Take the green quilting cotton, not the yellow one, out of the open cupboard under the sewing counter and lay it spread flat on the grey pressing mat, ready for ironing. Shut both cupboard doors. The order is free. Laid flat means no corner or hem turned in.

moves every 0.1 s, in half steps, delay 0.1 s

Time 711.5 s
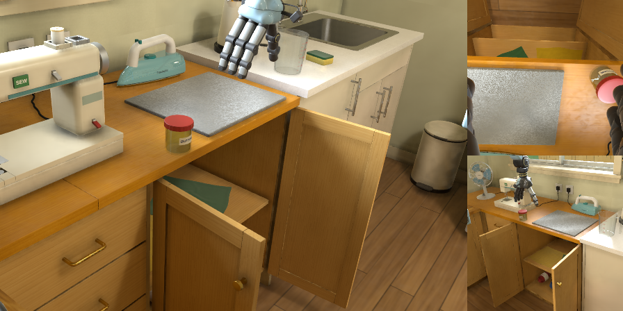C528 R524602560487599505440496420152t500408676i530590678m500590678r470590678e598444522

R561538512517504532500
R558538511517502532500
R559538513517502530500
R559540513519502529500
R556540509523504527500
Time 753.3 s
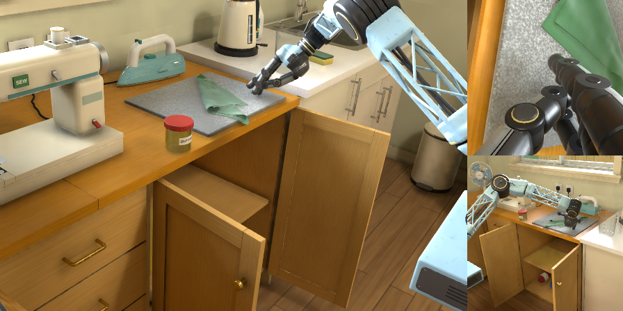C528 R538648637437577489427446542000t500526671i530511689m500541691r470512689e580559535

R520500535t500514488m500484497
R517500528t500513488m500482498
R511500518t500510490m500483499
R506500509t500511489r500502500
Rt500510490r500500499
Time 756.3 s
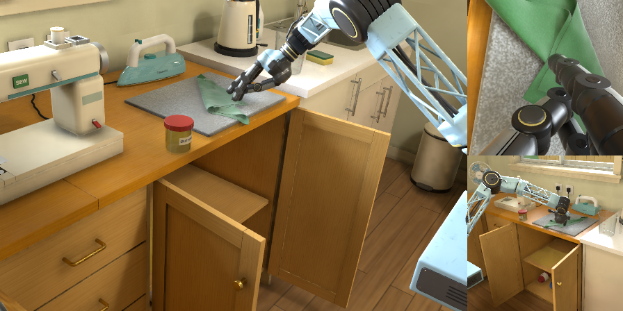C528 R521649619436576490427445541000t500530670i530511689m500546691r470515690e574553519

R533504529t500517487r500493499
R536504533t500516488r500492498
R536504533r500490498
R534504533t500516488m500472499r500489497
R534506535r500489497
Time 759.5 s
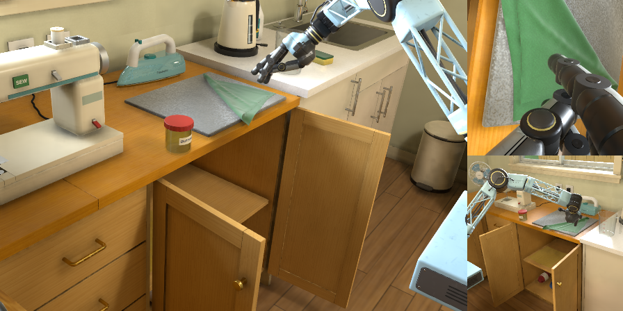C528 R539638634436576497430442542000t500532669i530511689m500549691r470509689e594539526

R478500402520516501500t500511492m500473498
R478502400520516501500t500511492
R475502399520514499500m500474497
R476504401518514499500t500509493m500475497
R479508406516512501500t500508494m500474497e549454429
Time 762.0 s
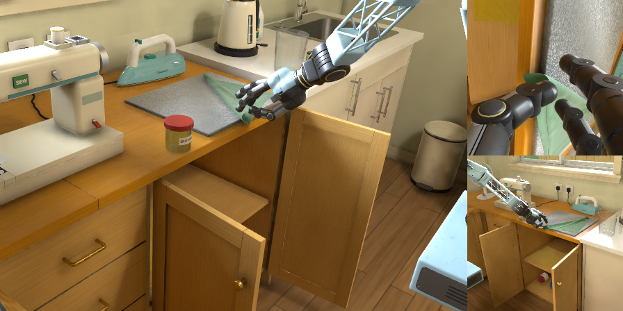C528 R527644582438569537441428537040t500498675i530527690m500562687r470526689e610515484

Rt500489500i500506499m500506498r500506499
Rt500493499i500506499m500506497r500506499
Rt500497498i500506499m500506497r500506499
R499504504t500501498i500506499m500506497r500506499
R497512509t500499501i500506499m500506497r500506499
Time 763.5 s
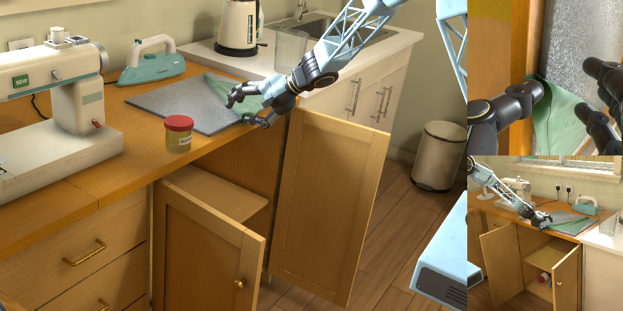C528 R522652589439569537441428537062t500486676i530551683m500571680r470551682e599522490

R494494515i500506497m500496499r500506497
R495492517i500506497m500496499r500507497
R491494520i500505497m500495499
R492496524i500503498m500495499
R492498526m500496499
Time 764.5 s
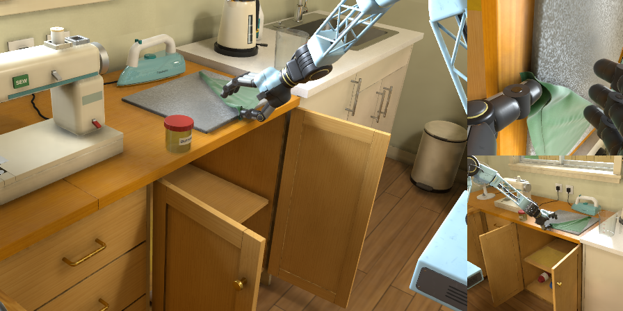C528 R519650597439570537441428537054t500484676i530561678m500561678r470560678e597524494

hold
R500496502
R500492502
R499490504
R497492507
R496494511e492504499
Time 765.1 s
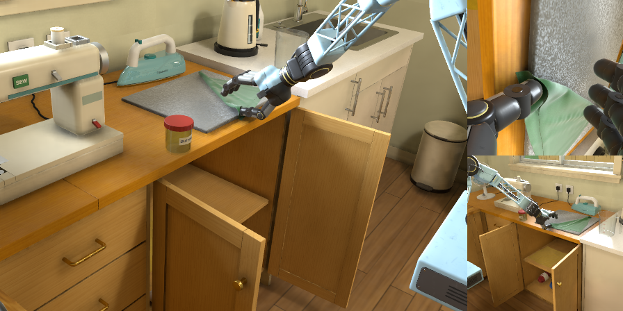C528 R519648598438569537441428537053t500485676i530561678m500561678r470560678e598523494

R492496513
R489498518
R490498524
R490500524
R490500524
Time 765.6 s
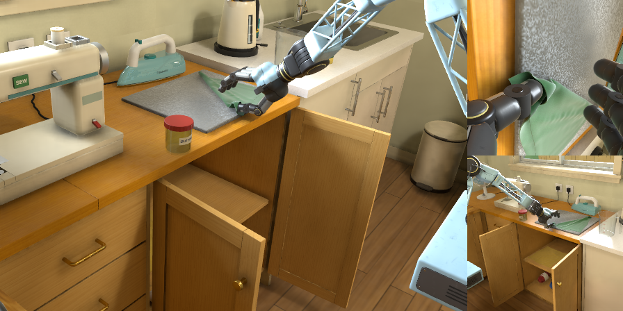C528 R516648603439570537441428537053t500485676i530561678m500561678r470560678e595526497

R491500520
R494498515
hold
R500500502
hold
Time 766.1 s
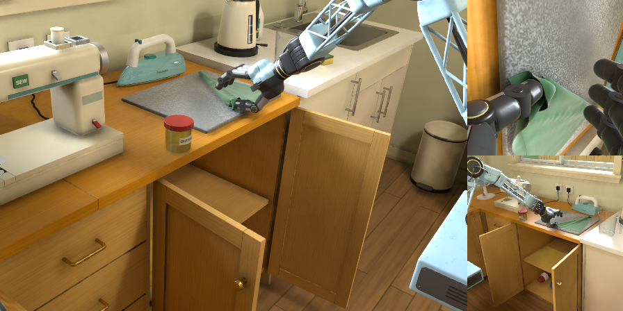C528 R514648607438569537441428537053t500485676i530561678m500561678r470560678e593527499

hold
R500506500
R500510498
R500510498
R501506496
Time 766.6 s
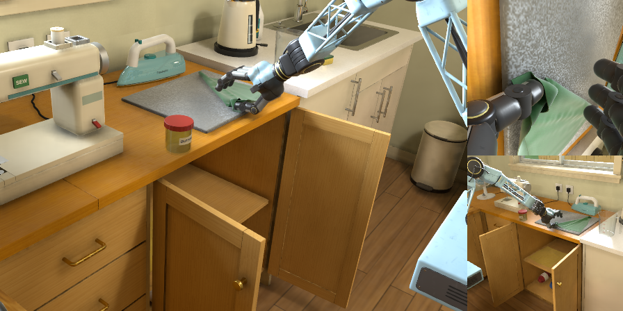C528 R514649607438569537441428537051t500487675i530561678m500561678r470560678e593527499

R503506493
R504504487
R505502483
R507502479
R510502476
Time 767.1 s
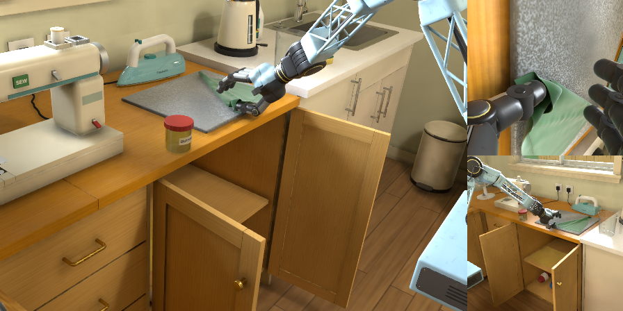C528 R516650603438569538441428537049t500489675i530561678m500561678r470560678e594526497

R512502474
R510500474
R510498474
R510494476
R513488478
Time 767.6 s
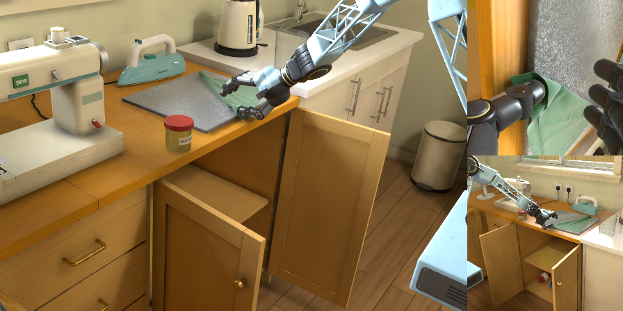C528 R519649597438569538441428537051t500486675i530561678m500561678r470560678e598523493

R514476484
R515466490500498500500
R511450506500490498500e536482498
R508440523499482496500
R506446548499474494500
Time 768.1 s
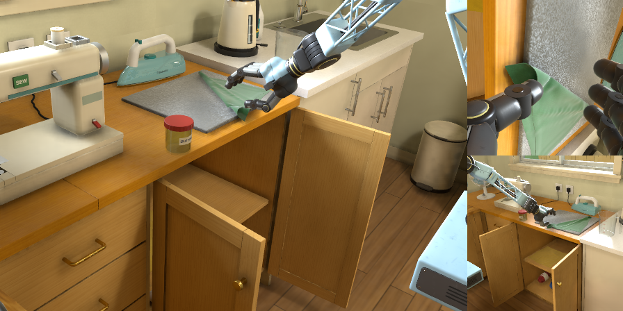C528 R522638596437570533438429532052t500486676i530561678m500561678r470560678e607518492

R505458568499464492500
R504480585498456488500
R503498593498454488500
R499510595498454490500
R497512596498452490500
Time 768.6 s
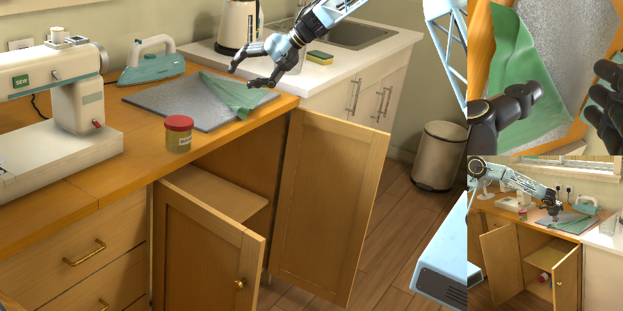C528 R522633618436577508423436505052t500486676i530561678m500561678r470560678e597530513

R498510589499456492500
R499510581499460492500
R499508569499464494500
R497510559499470494500
R499506543500480498500
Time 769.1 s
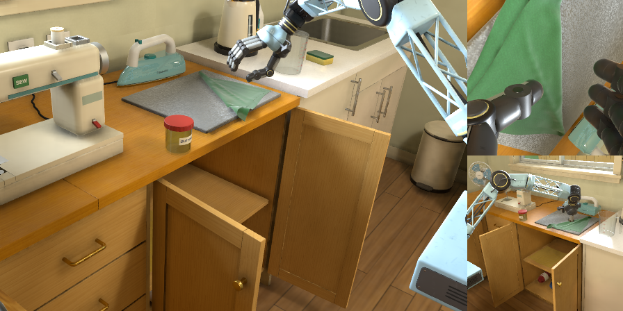C528 R522636638445582484421443477052t500486676i530561678m500561678r470560678e591552540

R499502520500490500500
hold
hold
hold
Rt500519500i500478509m500478509r500479509
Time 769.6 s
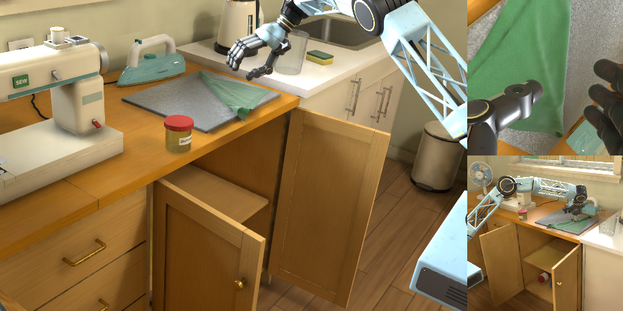C528 R522636641446582482422443474052t500486676i530561678m500561678r470560678e592556544

Rt500543493i500455511m500455511r500455511
Rt500558483
Rr500470503
Ri500488500r500488500
Rt500525482i500494500m500481499r500493499
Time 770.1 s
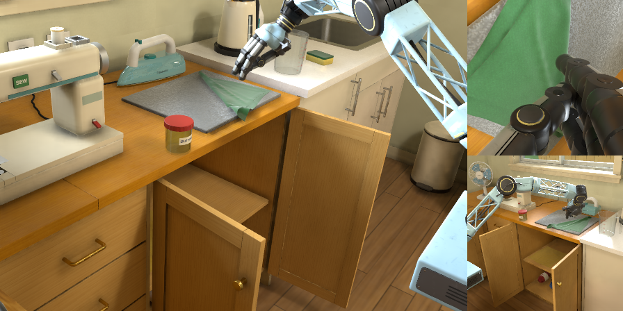C528 R522636641446582482423443474000t500525674i530518689m500540691r470518690e592556544

Rt500520484i500494499m500480500r500494499
Rt500517486
Rt500518483m500480500
R500504500t500520482i500499500
R500512502t500520481m500484500
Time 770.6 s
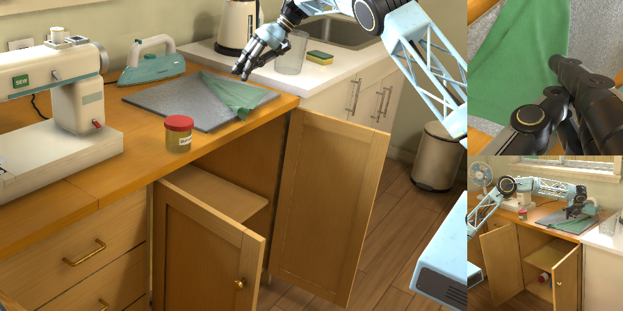C528 R522636641445582482423443474000t500523674i530512689m500541692r470512689e591556544

R502522502498498500500m500485500
R507530503498496500500t500522479m500487500
R507536505500496500500m500488500
R507540505500496500500t500519482
R503536504500496500500t500520481
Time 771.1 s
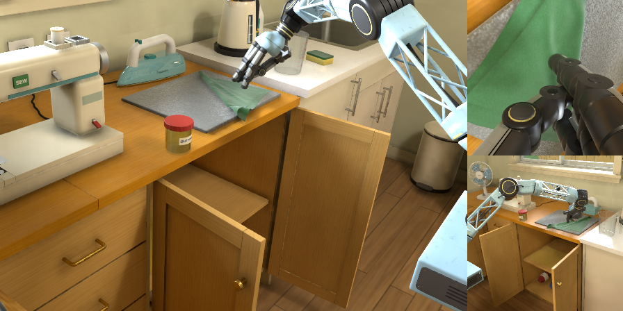C528 R523645641446582480424442472000t500523672i530512689m500541692r470512689e591560547

R492530499500496500500t500517484m500488500
R476520492t500520481m500486499
R463510484t500516485m500489500
R456500481t500516485
R455498483t500515487m500488499
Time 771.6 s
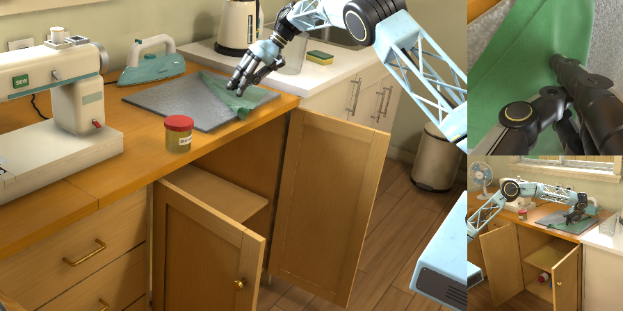C528 R516649639446582478424442470000t500524670i530512689m500543692r470512689e587563547

R455500483m500487499
R455500483t500516488m500486499
R455498483t500519487m500483499
R454500481t500520487m500482499
R456500481m500482499
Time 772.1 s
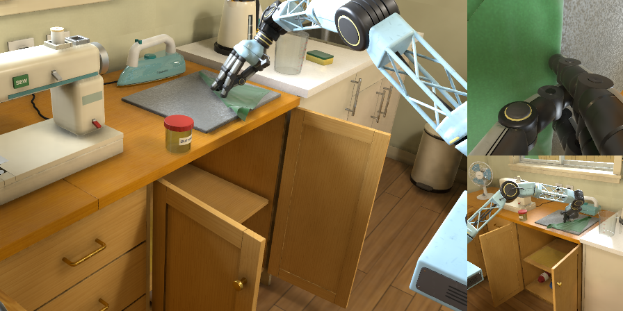C528 R504649634447582478424442470000t500522673i530512689m500542692r470512689e583566544

R457498483t500521487m500481499
R455498483t500524483m500480499
R454500481t500522485
R459500482t500520486
R470500489
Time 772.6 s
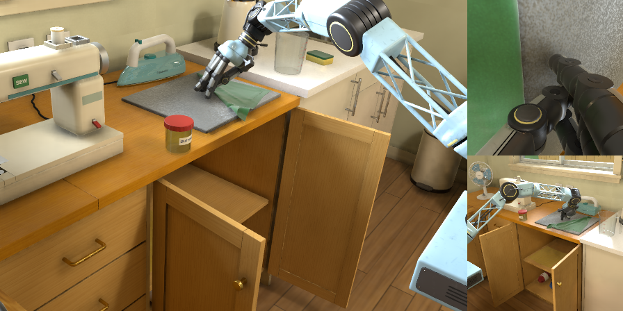C528 R492649629447582478424442470000t500524673i530512689m500545692r470512689e578569542

R478500491t500517488m500479498
Rt500516489
Rm500481497
Rt500512491m500478497
Rt500510491
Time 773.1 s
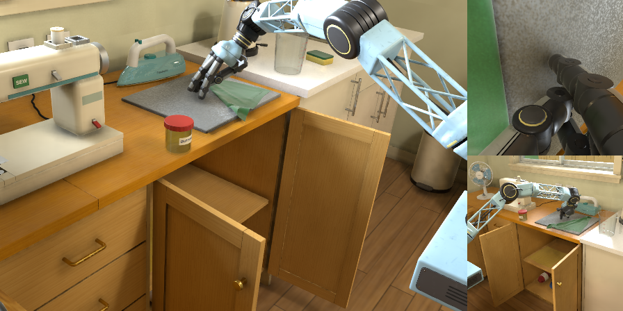C528 R489649628446582479424442470000t500530670i530512689m500544690r470512689e577570542

R504494501m500476498
R513480504t500509491m500479499
R528472512t500510490m500477499
R552474520t500510489m500480500
R571486527t500511488m500480499e533474513
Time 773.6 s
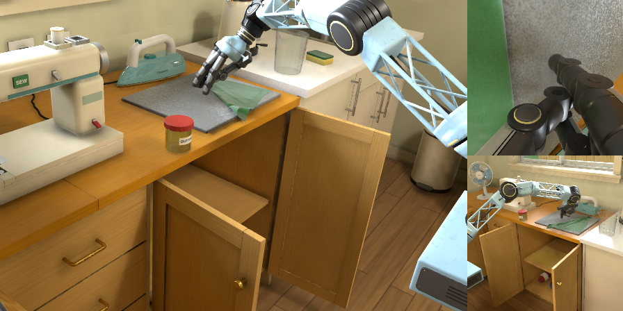C528 R495645631446582479424442470000t500527670i530512689m500542691r470512689e580566542

R580492532t500513487m500482500e537476516
R582498533t500511488m500484500
R582504533m500485500
R574508529t500514486
R550522518t500515487m500486499
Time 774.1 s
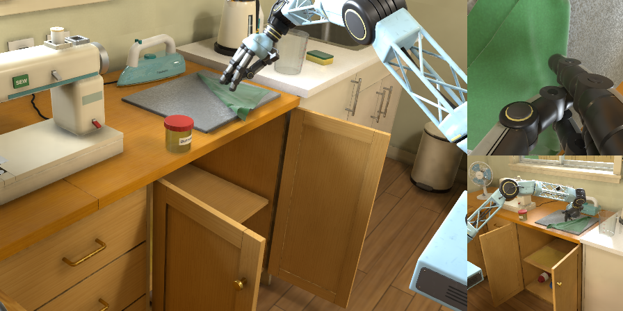C528 R517644639446581479424442470000t500525670i530512689m500541692r470512689e589561547

R519534507t500516487
R494530499t500513489m500486499
R478514491t500515487m500485498
R467504487t500512490
R463502486t500515489m500484499
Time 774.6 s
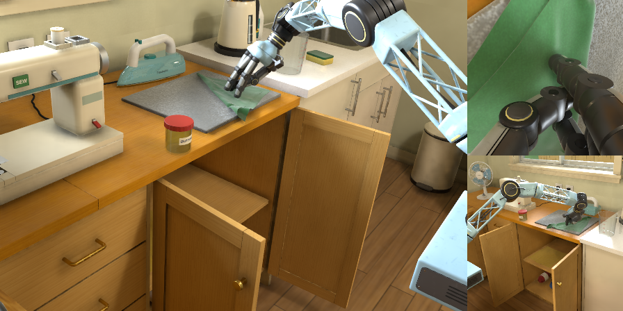C528 R516650639446582478424442470000t500526669i530512689m500540691r470512689e587564547

R463500484t500517489m500482499
R463500484t500520486m500479498
R461500486t500518488m500478499
R466500487t500516489
R472500488t500517488m500476499
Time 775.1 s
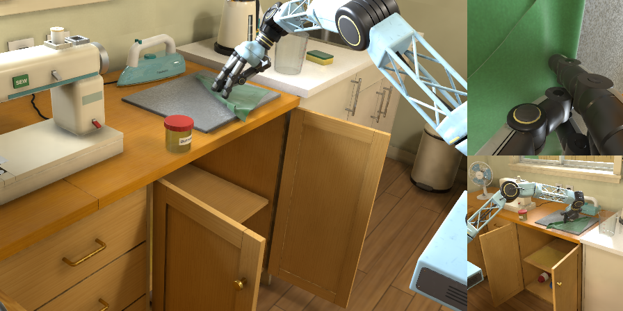C528 R506650635447582478424442470000t500529670i530512689m500544691r470512689e583566545

R480500491t500516488m500475499
Rt500515489
Rm500473499
Rt500514490
Rm500473499
R496500499t500513490m500473499
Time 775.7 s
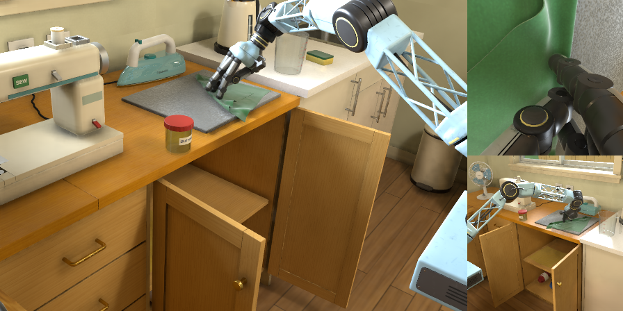C528 R503650634446582479424442470000t500530670i530512689m500547691r470512689e582566544

R487500496t500514490i500499500
R476500490m500472499
R467500485m500473499
R461500484t500512491m500471499
R459500484m500473499
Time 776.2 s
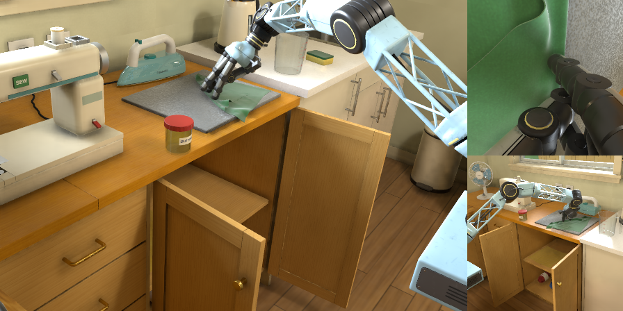C528 R497650631446582478424442470000t500531670i530511689m500548691r470512689e580568543

R466492487i500501500m500471499
R478470491m500473499
R504458501m500471499
R543466517m500473499
R574486529m500472499
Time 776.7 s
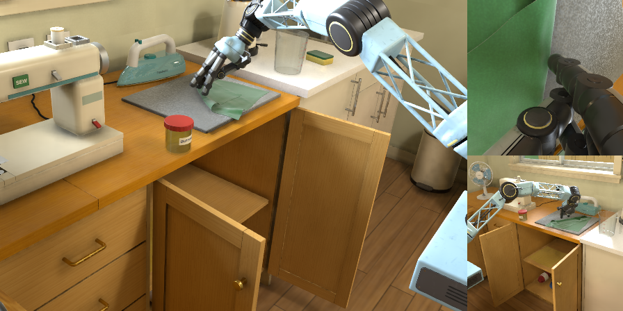C528 R493644630447582479424442470000t500530671i530511689m500548691r470512689e580566542

R585500535m500474499e537476518
R574512529t500512492m500473498
R548530519t500511492m500475498
R515538506m500474497
R487528494t500508494
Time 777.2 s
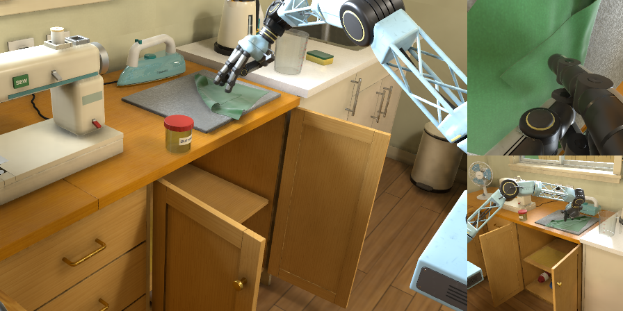C528 R510648637446581479424442470000t500532670i530511689m500547691r470512689e586564546

R469514487t500508494
R459504482t500507493
R455500483t500509492m500473498
R452500481t500511491m500474499
R454500481m500472498
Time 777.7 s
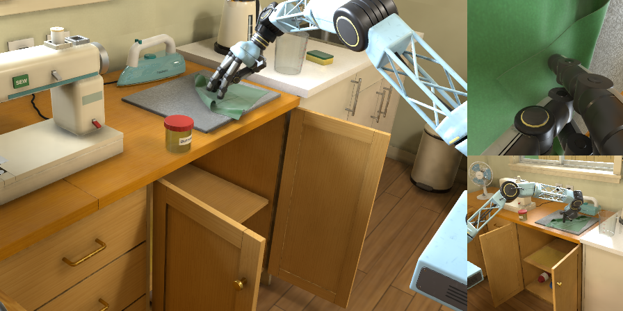C528 R501650633447582478424442470000t500530670i530511689m500544690r470512689e581567544

R454500481t500513491m500474499
R455500483
R455500483
R455500483
R454500481m500473499
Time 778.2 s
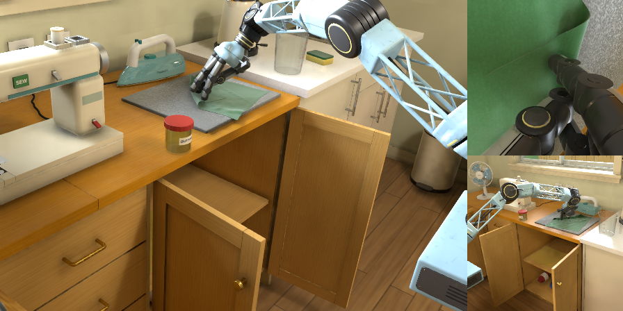C528 R489650628447582478424442470000t500530670i530511689m500546691r470512689e576571542

R459500482t500514490m500472499
R467500487t500513490
R478500491t500513491m500473499
Rt500512491m500473499
Rm500472499
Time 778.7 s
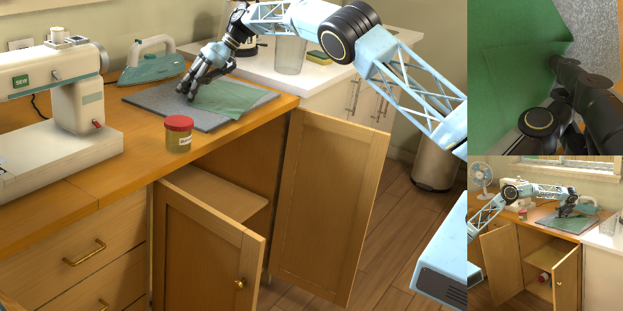C528 R480650625447582479424442470000t500530671i530511689m500547691r470512689e574573541

Rm500473499
Rt500513491m500472499
Rm500474499
R498492500m500473499
R498480498t500512491i500501501m500474499
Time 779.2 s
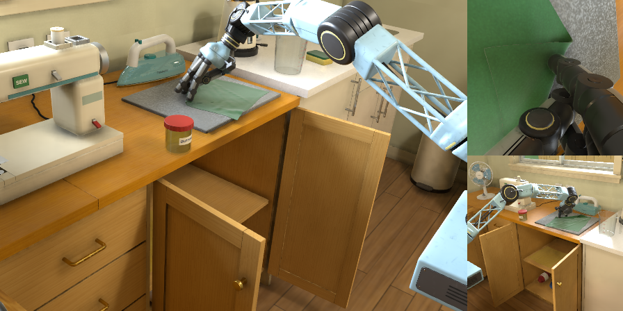C528 R480650625446582479424442470000t500530671i530511689m500547691r470512689e574573541

R510470500502504500500m500472499
R536466508500514500500i500499500m500474499
R555476513500520500500t500513491i500500499m500472499
R566498518500522500500i500499499m500475499
R555522513500518500500t500512491m500474498e518462485
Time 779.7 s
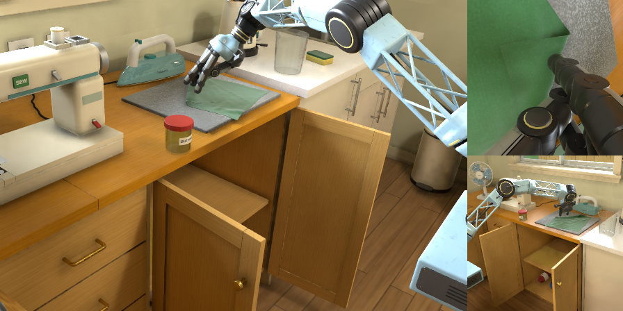C528 R490644627444582486421442480000t500530671i530511689m500547691r470512689e577562535

R530536507t500511492m500476498
R500534502t500510493m500474497
R473518494t500510492m500475498
R458504491
R452498490t500510492m500474498
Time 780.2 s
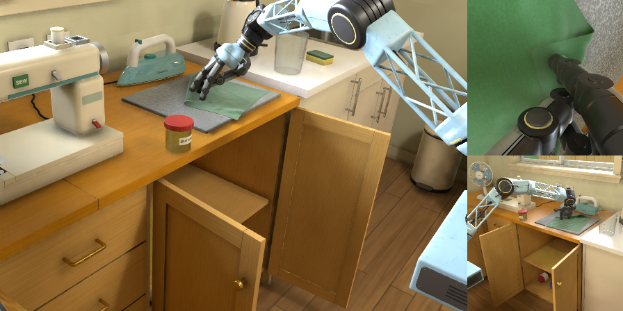C528 R489650627444582488420442483000t500530670i530511689m500544691r470512689e576563535

R452500490t500512491
R452500490t500513490m500474499
R452498490m500473499
R454500491
R454500491m500474499
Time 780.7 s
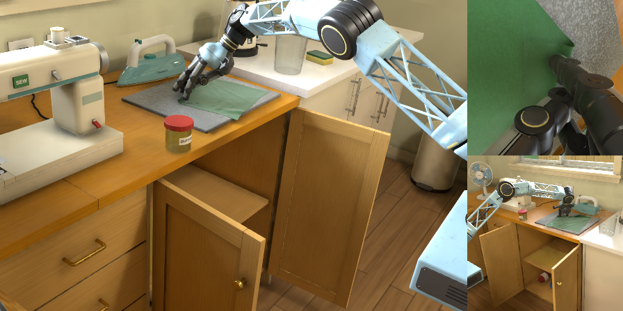C528 R476650625444582488420443483000t500529671i530511689m500545691r470512689e571570535

R454500489t500514489
R452500490t500514490
R452498490t500515489m500474499
R458500491
R466500493
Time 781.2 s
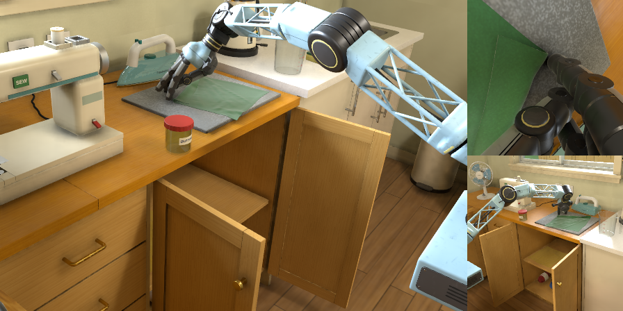C528 R463650622444582488420443483000t500529671i530511689m500546691r470512689e567578536

R479500495t500515489m500475499
Rt500514490m500474498
Rm500476498
R500498500t500513491m500475498
Rt500511491
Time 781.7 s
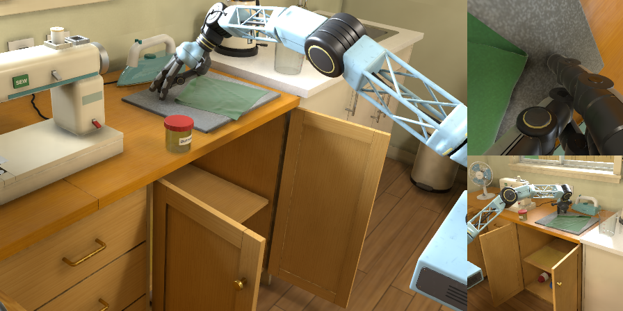C528 R460650621444582488420442483000t500530671i530511689m500545691r470512689e567580536

hold
R500492500t500510491m500476499
R500478502t500511489m500477499
R512468500500506500500
R532464497500516500500t500512488m500479500
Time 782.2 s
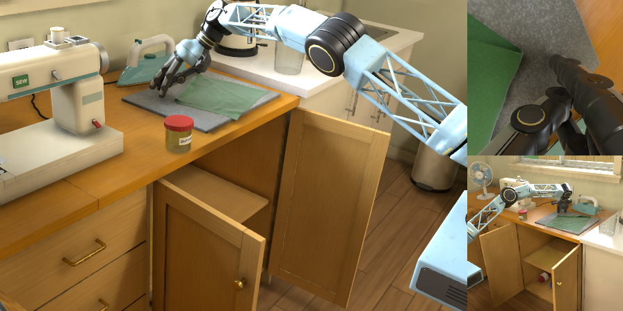C528 R461647622443582489420442485000t500527671i530511689m500543691r470512689e567577535

R550470494500526500500m500480500
R562486496500532500500t500514486
R568498497500534498500t500513488m500483499e518422438
R570500495500536498500m500485499
R564508494500530498500m500485499
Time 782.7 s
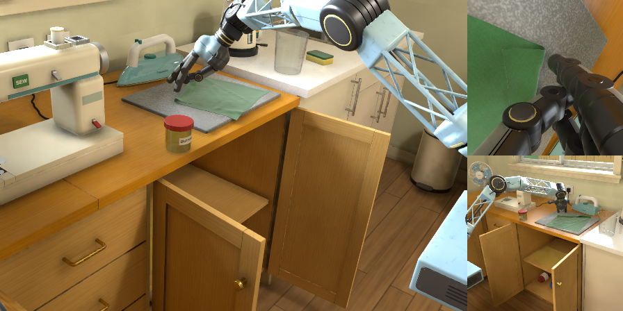C528 R477643621442581505419442509000t500525671i530511689m500542692r470512689e572556519

R550526494502522498500t500515487m500485498
R528536499502514498500t500512490m500484498
R506532501t500513488
R485524505t500513488m500483499
R465512508t500511489m500482499
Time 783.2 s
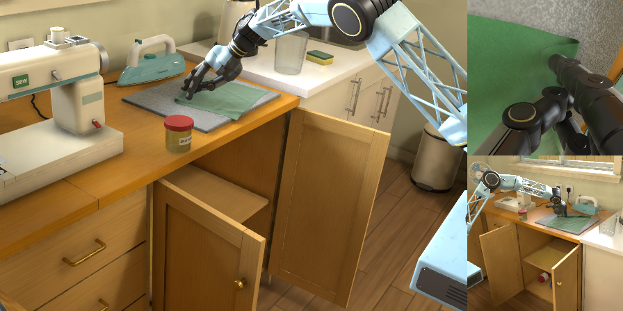C528 R483650620443582512420442518000t500527669i530511689m500540690r470512689e571554515

R457502509t500514488
R455500509t500517488m500480499
R455500509t500519487m500481499
R455498509m500479499
R455500509t500517488
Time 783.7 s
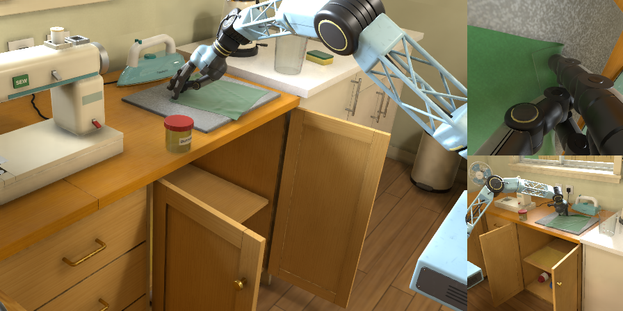C528 R471650623444582512420443518000t500529670i530511689m500543691r470512689e566563518

R453500510
R453500510t500519485
R455498509t500515490m500475499
R461500508t500515489
R471500507
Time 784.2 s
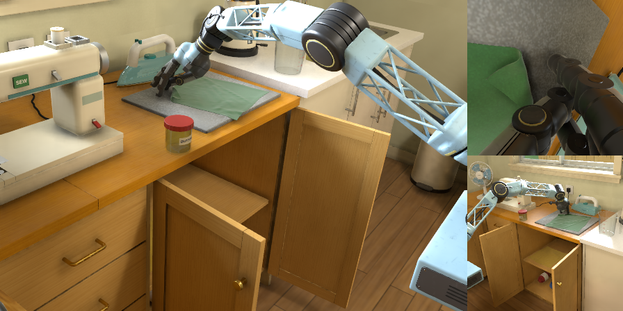C528 R458650626444582512420443518000t500530670i530511689m500546691r470512689e561574523

R483498505t500513490
Rt500512491m500475498
R498500500
Rt500511492
Rt500511491
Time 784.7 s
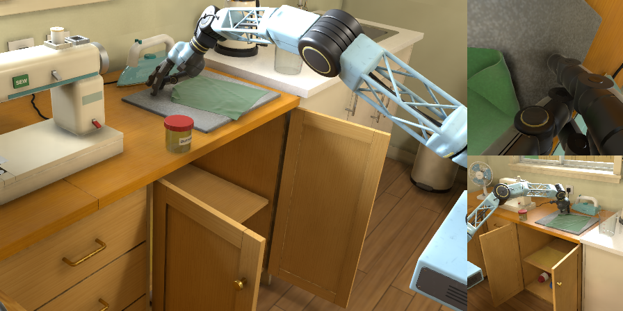C528 R456650626444582512420442518000t500530670i530511689m500545691r470512689e561576524

R502492500t500510491
R500478500t500509491m500477499
R514466500500496500500t500509490m500478499
R538464498500488500500t500511489
R564470496500482500500t500512488m500480500
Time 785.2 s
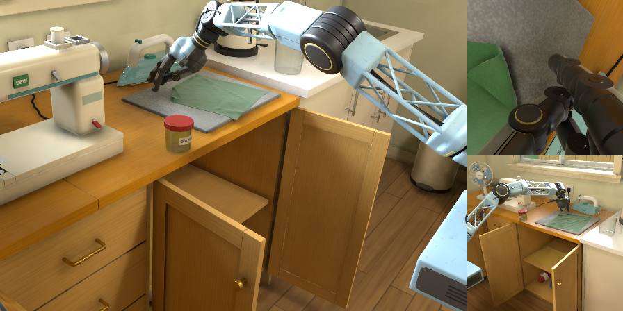C528 R460644626443582510420442514000t500528670i530511689m500543691r470512689e563571524

R582486495498476500500t500512488m500481500e542446511
R578508495498476498500t500511489m500482499e539460516
R559528501500484498500t500511489m500483499e525480514
R528538497500490498500t500511490m500485499
R506534499t500512489m500485498
